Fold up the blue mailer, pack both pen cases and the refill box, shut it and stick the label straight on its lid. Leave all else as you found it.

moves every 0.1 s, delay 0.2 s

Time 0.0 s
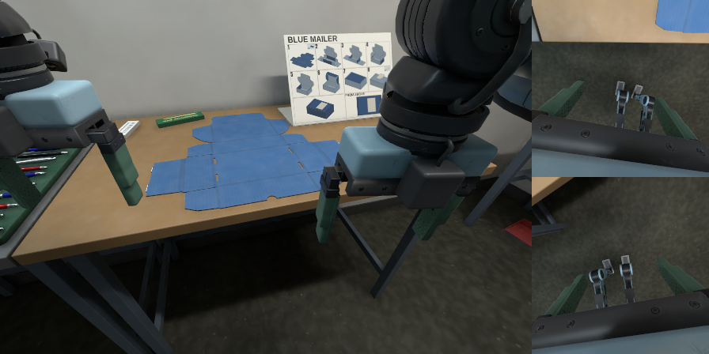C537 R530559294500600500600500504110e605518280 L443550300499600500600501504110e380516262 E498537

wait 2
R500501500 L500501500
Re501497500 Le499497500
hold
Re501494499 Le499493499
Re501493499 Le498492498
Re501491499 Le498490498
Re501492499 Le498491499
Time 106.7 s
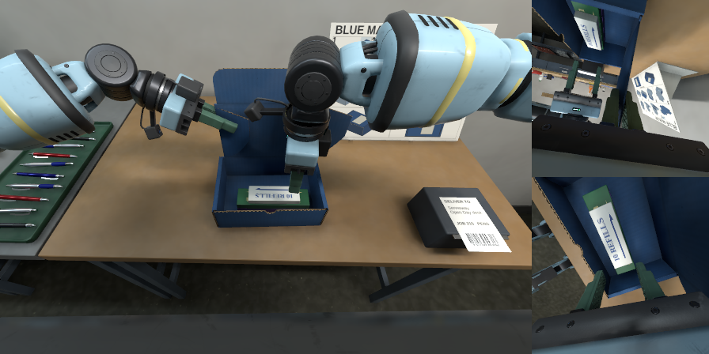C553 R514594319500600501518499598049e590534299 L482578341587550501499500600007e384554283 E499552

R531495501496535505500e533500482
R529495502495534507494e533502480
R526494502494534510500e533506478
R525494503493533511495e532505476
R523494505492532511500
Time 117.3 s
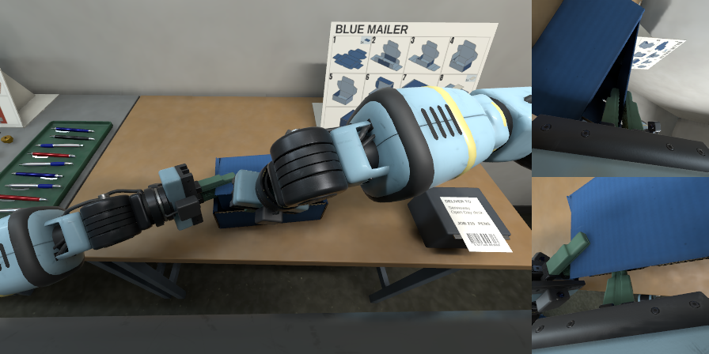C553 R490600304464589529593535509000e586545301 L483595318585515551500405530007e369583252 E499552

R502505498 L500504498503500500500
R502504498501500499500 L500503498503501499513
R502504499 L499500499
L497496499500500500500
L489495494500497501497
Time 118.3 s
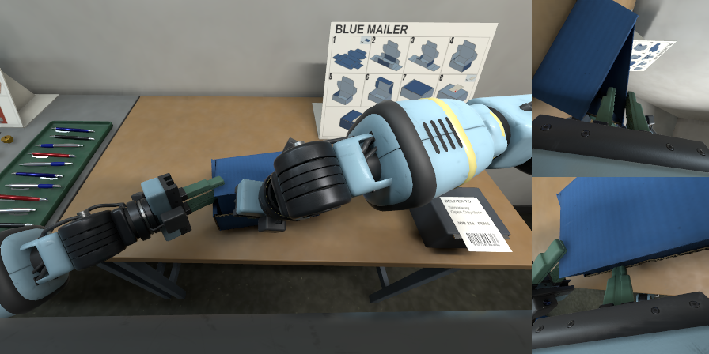C553 R491602303464589529593535510000e586546301 L476593313581515557500403525018e365584242 E499552

L487493496497494501503
L496498499499498500500
hold
L500500501
hold
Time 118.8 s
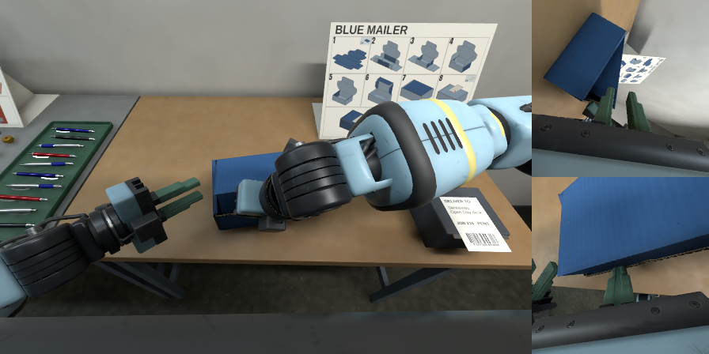C553 R491602303463588529593535510000e587546301 L467589310572520566499405531021e361580234 E499552

hold
hold
R506484497498496497500 L489516519497495511503
R511465495497492495500 L478531536494492523505
R513457502495493492500 L481526530494497528500e505490529
R514461510492496488500 L487517517493503529503e506490529
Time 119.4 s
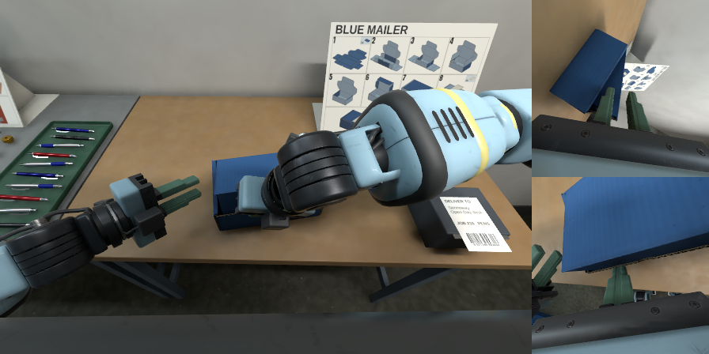C553 R493595302465590525594532515000e589541300 L462596318563535569513407535026e361578240 E499552

R513475523489497484500 L489512509492509529500e506486530
R512494532487497481500 L489509506491513528500
R508510523487498482500 L489504502491515526500
R503521506490499486500 L489500497490517524504
R501524496495500492500 L488495492490520522500
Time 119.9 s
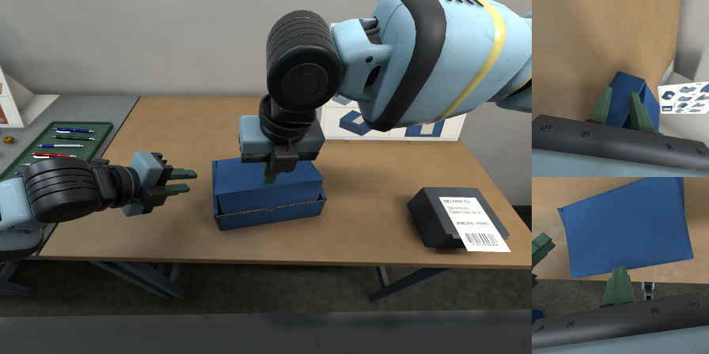C553 R500586312493600504598506517000e581531301 L455603323545573552563433539029e365571255 E499552

R501524494 L488490489489521521500
R501525495e502509501 L486484486488522519500
R501525497 L485480483488524517503
R500521499 L484475481487525515500
R500516499 L485473480487523513500
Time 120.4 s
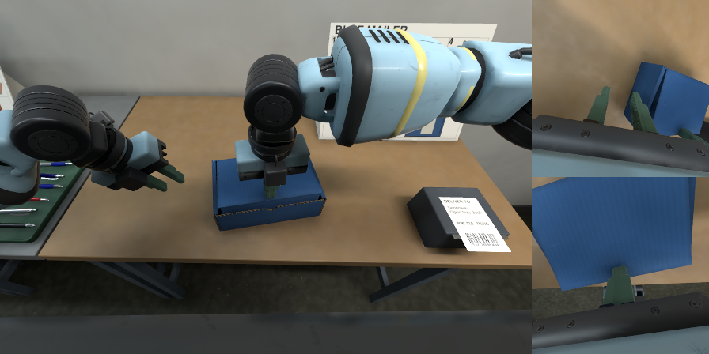C553 R500599310500600500599500517000e577537302 L447596317527594520594470516036e369561266 E499552

R500508500 L491483487492514508500
L497495496
hold
hold
L500500501500500500500
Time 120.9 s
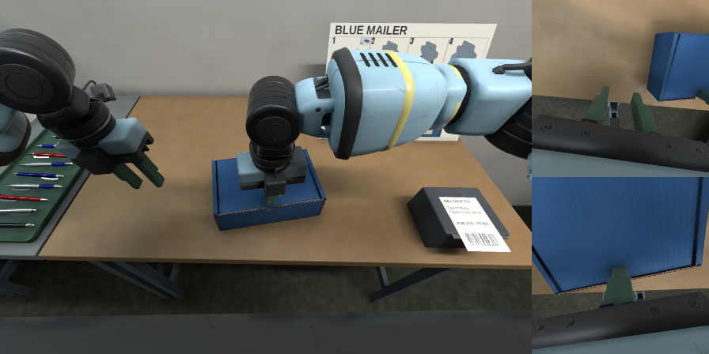C553 R500603310500600500599500517000e577539303 L443588311517599503599483498036e371557271 E499552

R503499500500500500510
R515482503500500500506
R531464508500500500506
R547467512
R557481515499500500508e551492480
R562492516e549496477
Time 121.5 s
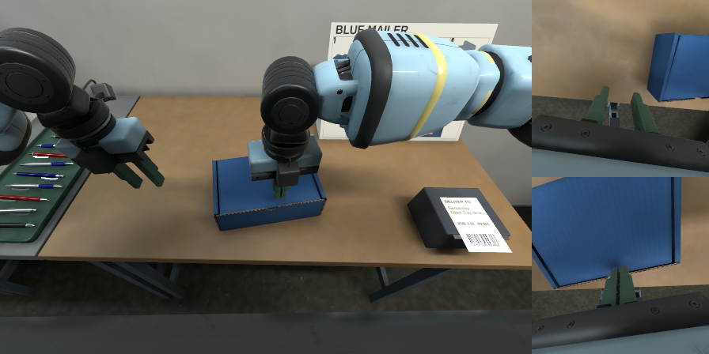C553 R510593313500600501598500517009e589534299 L443588312517598503599483498036e372557271 E499552

R563498517500500500505
R562501516
R562502516500500499506
R563504517e534506472
R563505517500500500505e530505472
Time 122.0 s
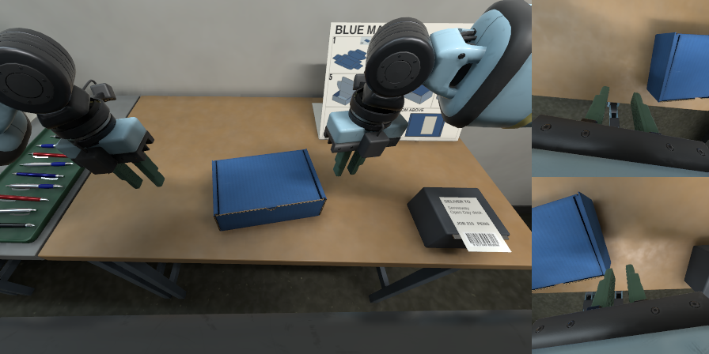C553 R540590321499600500599501517019e611535287 L443588311517599503599483498036e372557271 E499552

R562505516e526505473
R558506515e520504477
R536503509e511504487
R511501503e503503497
Re500499500
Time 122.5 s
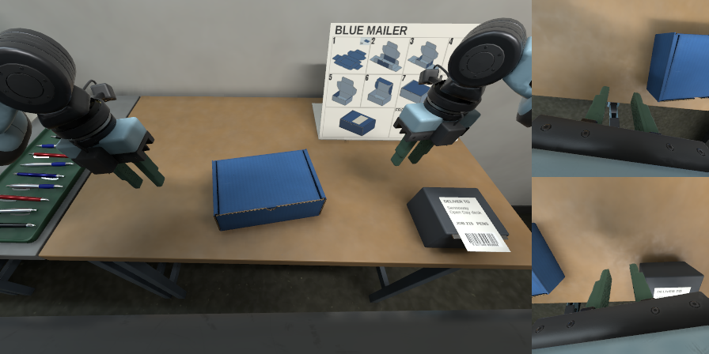C553 R577593331499600500599501517030e628539272 L443589312517599503599483498036e371557271 E499552

hold
R500500500
hold
hold
B496500496
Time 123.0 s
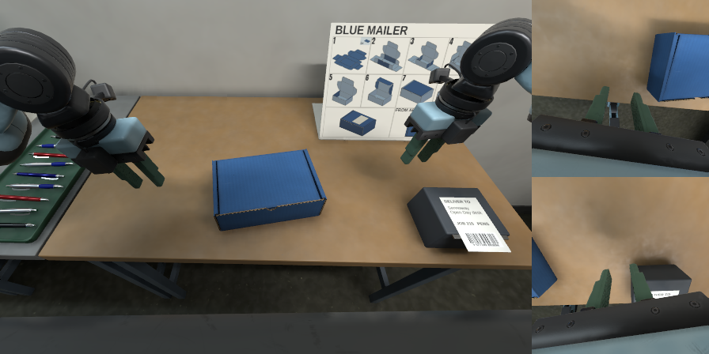C553 R577593331500600500598500517030e628539272 L443588312517599503599483498036e372557271 E499552

B485499485
B470497471
B456496458
R501498495501500500500 B447495450
B445495447
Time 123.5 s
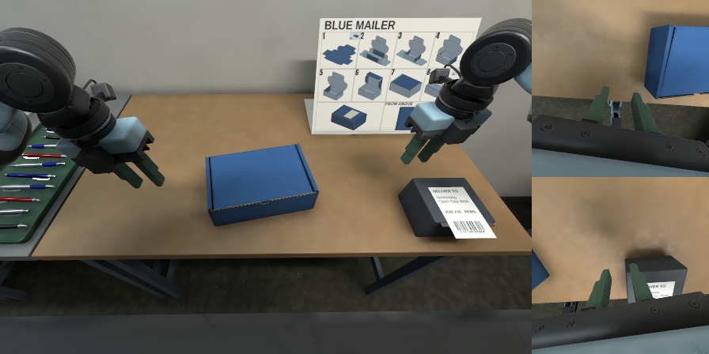C553 R578593331500600499599500517030e630538265 L443589311517598502599483498036e374557269 E499552

B449496450
B457496459
B470497471
B486499485
hold
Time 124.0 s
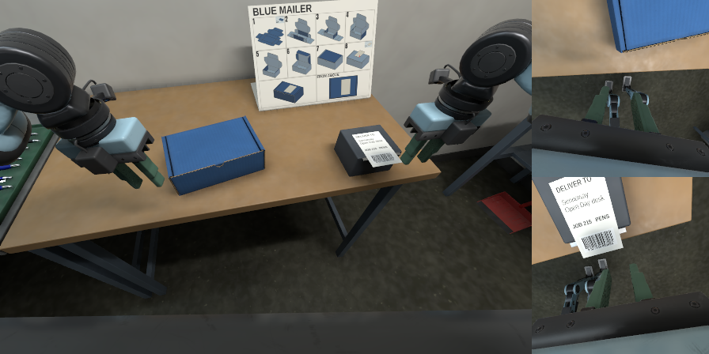C552 R577593331500600501598500517030e628539270 L443588312517599503599483498036e372557271 E499552

hold
hold
hold
hold
hold
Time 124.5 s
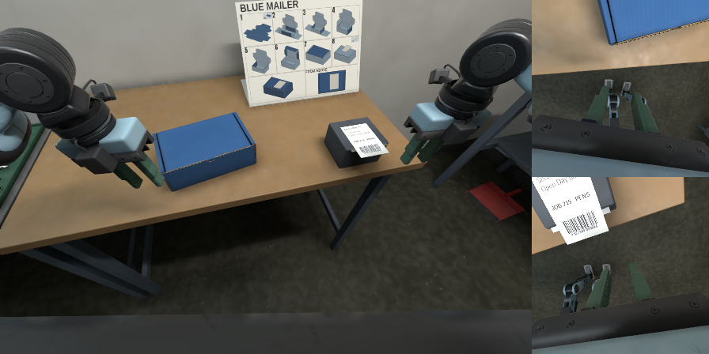C553 R577593331500600500598500517030e628538271 L443588311517599503599483498036e372557270 E499552

hold
hold
hold
R499503502509491494500
R497507504518482488500
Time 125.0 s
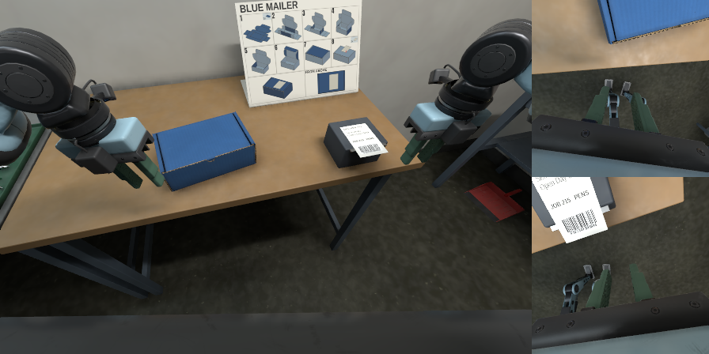C553 R577593331500600500598500517030e628538271 L443588311517599503599483498036e372557271 E499552

R496507505521478486500
R496506505521478486500
R496506505521479486500
R495506505521479486500
R494505505522478486500
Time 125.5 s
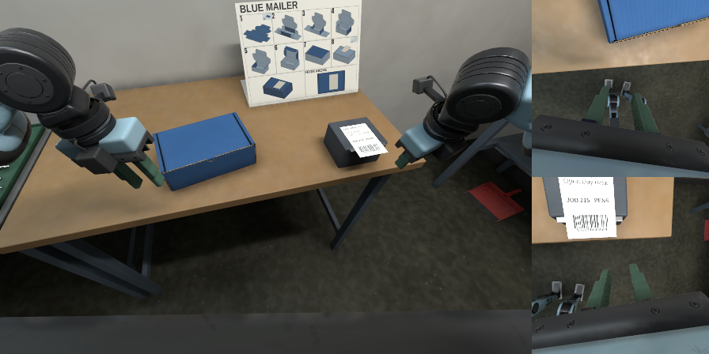C553 R576596333514594532586473542030e630540269 L443588312517599503599483498036e372557271 E499552

R494504505522478486500e508508489
R493504505521478486500e505509491
R492503505521479486500e508511489
R492503504521479486500
R491502503522478486500
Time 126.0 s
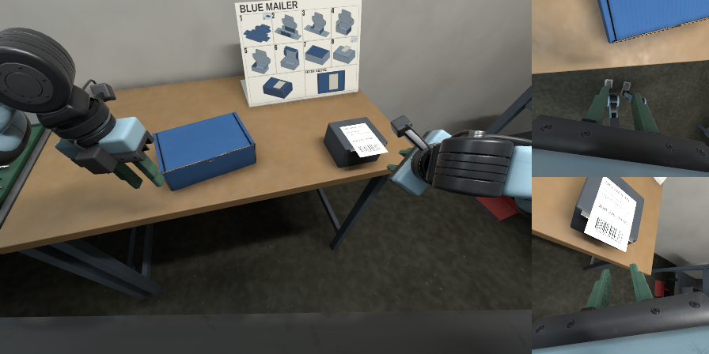C553 R572599336514568572553433553030e633544264 L443588311517599503599483498036e372557271 E499552

R490502502522478486500
R491502501522478486500
R490503501521478486500
R490503500520480487500
R494502500513487492500
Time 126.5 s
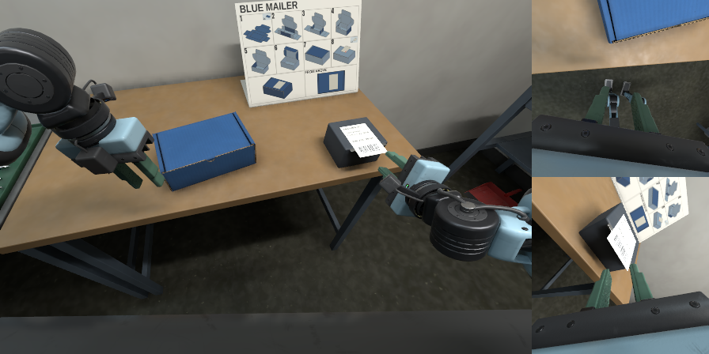C553 R567600337492532594513406533030e637552256 L443588312517599503599483498036e372557271 E499552

hold
hold
hold
hold
hold
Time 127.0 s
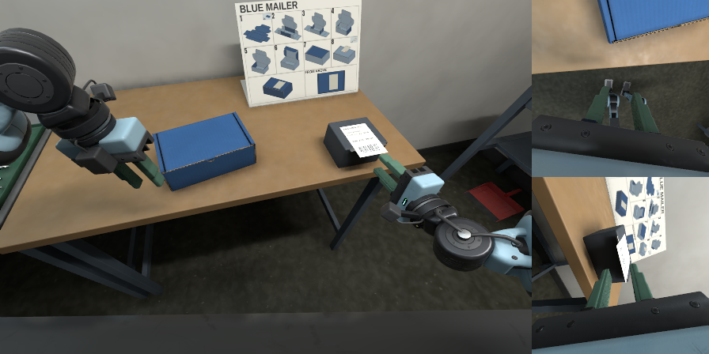C553 R564601337476516596496401515030e638555253 L443588312517599503599483498036e372557271 E499552

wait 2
R499500513500500500495e496497510
R498500524500501500490e492498518
R497500524e492499517
R497500517e494500512
R498500509e497499507
hold
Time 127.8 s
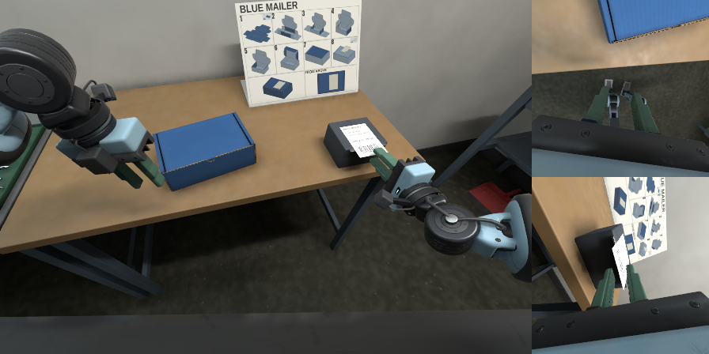C553 R563602344476516596496401515020e636555259 L443589312517599503599483498036e372557271 E499552

hold
R500500499500500500480
hold
R500500500
hold
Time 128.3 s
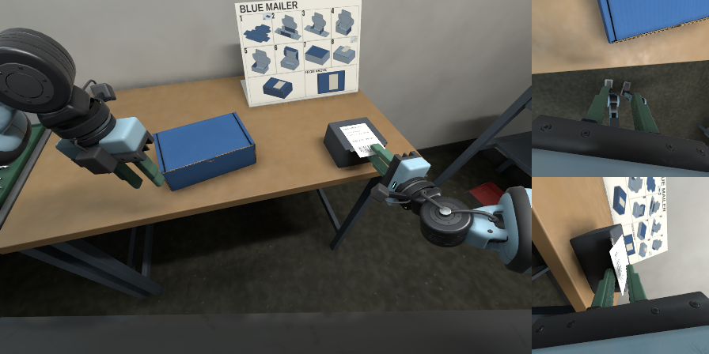C553 R563602347476516596496401515006e635555261 L443588312517599503599483498036e372557271 E499552

hold
hold
R493475501 L496500512500497501500
R484451501499499500500 L492501523500494501500
R466449501499497500500e492478515 L489501527500492501500
R453461502499497500500e481480532 L489501526501492501500
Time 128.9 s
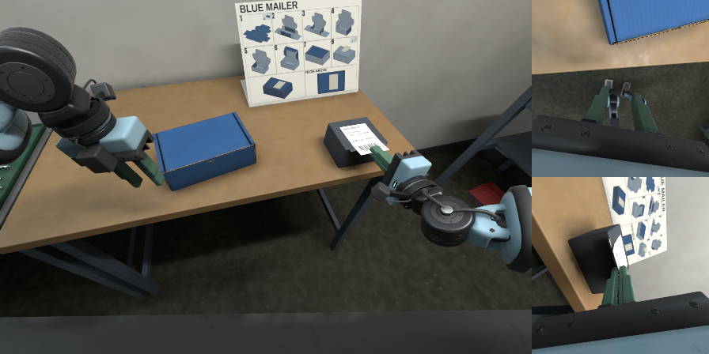C553 R562597347477515596496401515000e635553260 L442588314516599503599484499036e372557271 E499552

R443475504499497500500e470487544 L490501528501493501500
R438487505499497500500e463493548 L490501528500493501500
R437496505499496499500e455498547 L490501527501492502500
R436500504500496499500e450499544 L490500526501492501500
R436505503500497500500e447504540 L490501526501492501500
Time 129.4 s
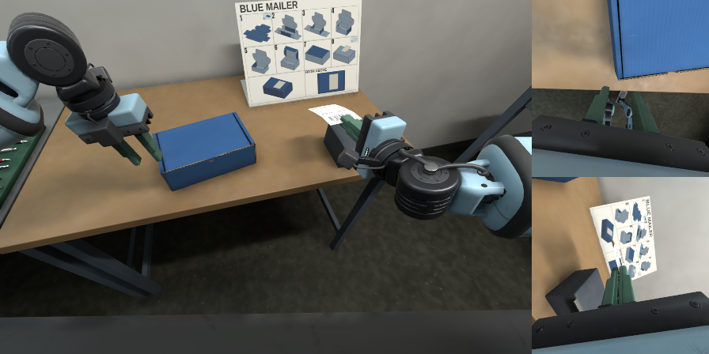C553 R532578348471517594495402517000e618545283 L436589330514599506598486515036e376556276 E499552

R436507504499497500500e445506534 L490501527501493501500
R437509504499496500500e446509527 L490501527501493502500
R437509504499496500500e445509522 L491501527501492502500
R438512503499496500500e444510517 L491501527501492501500
R437512503499496500500e444512512 L490501526501493501500
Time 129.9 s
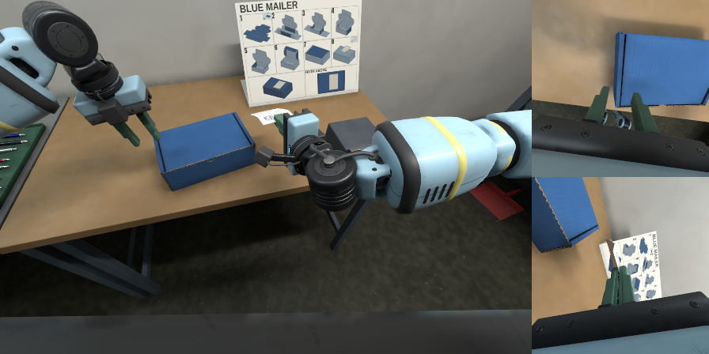C553 R497582350465519592493402518000e587548300 L430589345510599508595488529036e382555281 E499552

R437512503499496499500e444512508 L490501526501493501500
R442513503499497499500e448511504 L494502526500493502500
R466516501499498500500e468512500 L513502524500496503500
R491519499e490512498 L534502521499499504500
R503517498 L544502520499500504500
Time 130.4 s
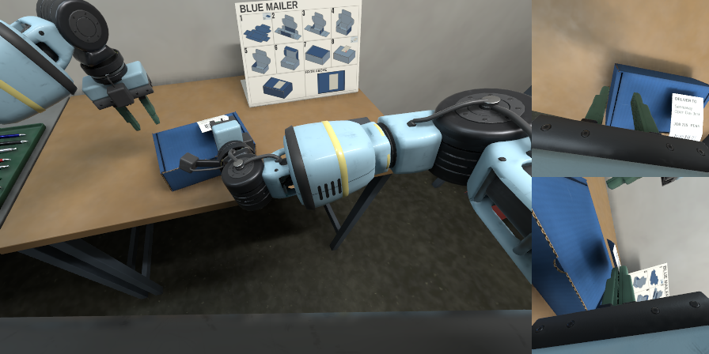C553 R466588352460521589491402519000e562553304 L426590358507599510591490541036e388553286 E499552

R504513497 L545503520498500504500
R502511498 L543504520498500504500
R501509498 L540503518499500504500
L525502511500500503500
R501502499
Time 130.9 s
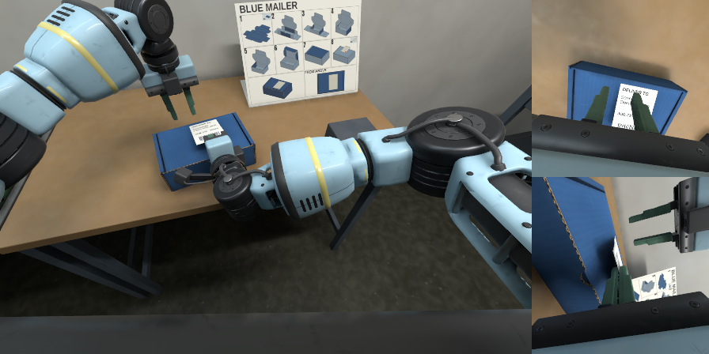C553 R464596351459521589491402519000e560559303 L447592370500600506591498542036e413550299 E499552

hold
R499500500
hold
hold
R501497499 L502505498
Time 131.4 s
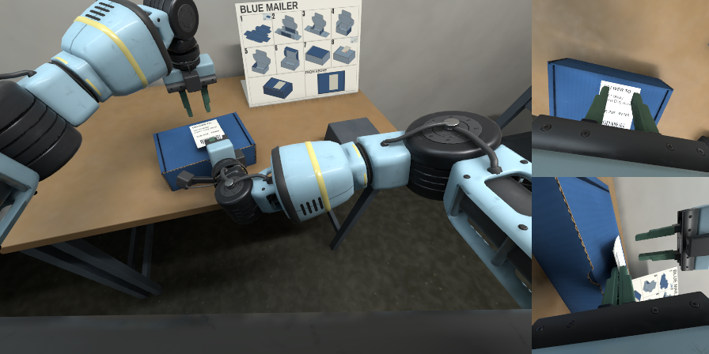C553 R464598350459521589491402519000e560560303 L453592373497600506591500542036e422549301 E499552

R501494498 L502509495
R502496496 L502511495
R502499495 L503511495
R501503496 L504511494
R501506498 L503510495
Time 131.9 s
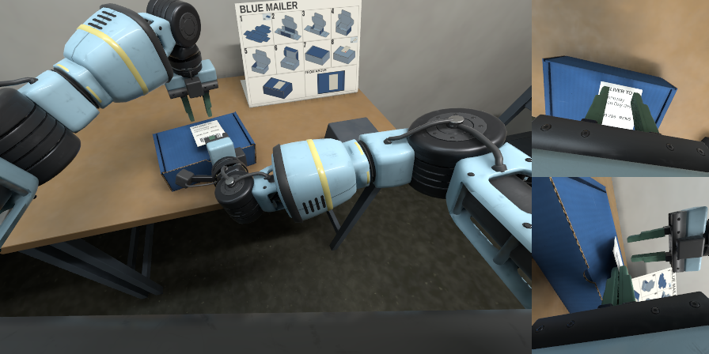C553 R465596349459521589491402519000e561559303 L454595372497600506591500542036e421552301 E499552

L501510497
R500501500 L500510499
L500510500
L500510500
hold
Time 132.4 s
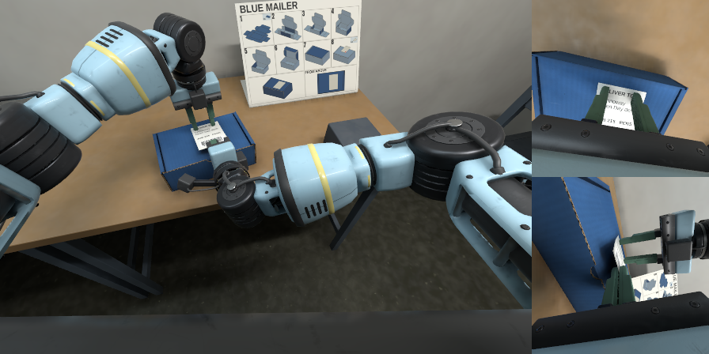C553 R465598348459521589491402519000e561560303 L455601370497600506591500542036e419555300 E499552

hold
R500499499500500500512
R502496498
R511494490e510494501
R523494484e521492501
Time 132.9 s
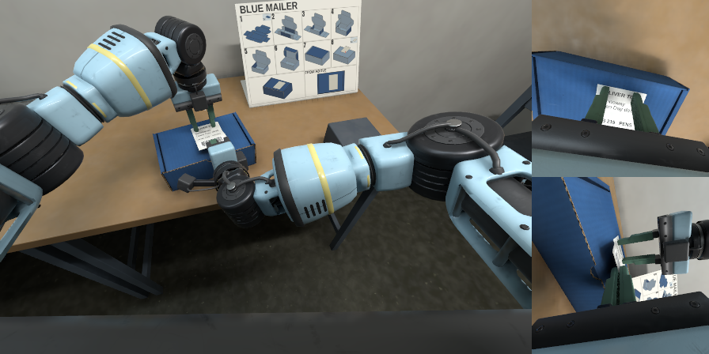C553 R465598348459521589491402519009e561560303 L455602370497600506591500542036e419556300 E499552

R537494495e536491499 L499509501e497501500
R543495509e543490497
R530497510e529494496
Re510497498
hold
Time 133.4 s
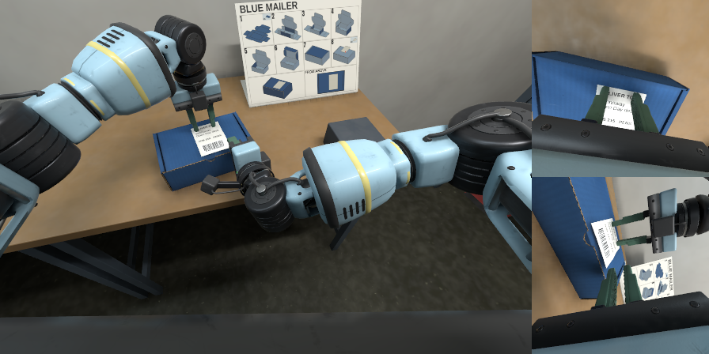C553 R480594346459521589491402519012e575556303 L455601370497600506591500542036e419555300 E499552

hold
hold
hold
R500501503
hold
hold
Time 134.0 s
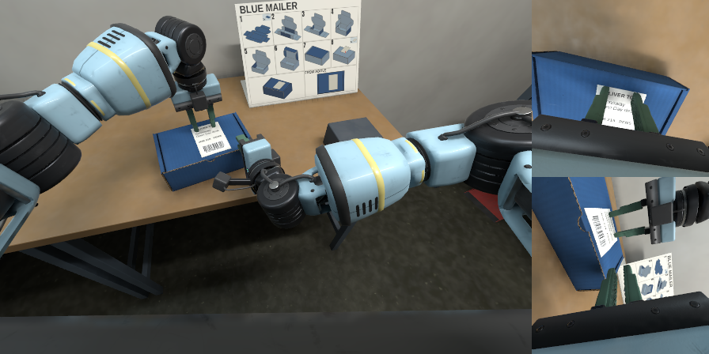C553 R482594347459521589491402519012e577556303 L455602370497600506591500542036e419555300 E499552

hold
L499500501
R503500503500500500516 L500492498
R519496512 L507488485
R537491521500500500522e535488492 L513492472
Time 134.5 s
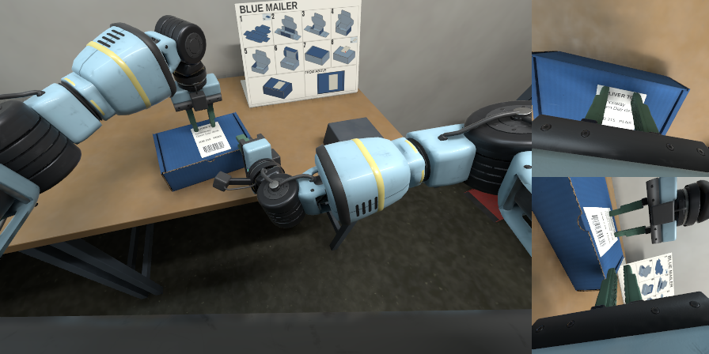C553 R483594347459521589491402519022e578555302 L455600369497600506591500542036e418554300 E499552

R546490525e541485489 L511502476
R546491526500499500518e540486486 L506508488
R545491527e537488484 L502512497
R542490525e533489484 L500512500
R527496515 L500509499
